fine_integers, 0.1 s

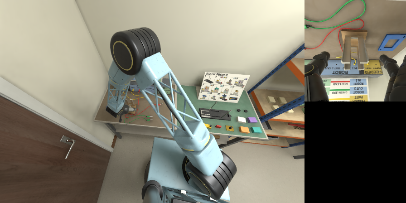R 444 532 153, 51 8 -86, -7 100 5, 133, tips 0 -79 176, 30 125 157, 0 77 179, -30 124 157. Camera 8 216 1008, 54 9 -84, 17 -98 0
44441,53193,15347,-740,26031,890,13286,0,-7926,17640,3034,12492,15683,0,7690,17854,-3034,12423,15699

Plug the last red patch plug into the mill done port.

43841,53305,10429,-686,25808,703,13430,0,-8043,17637,3034,12517,15680,0,7774,17845,-3034,12429,15693
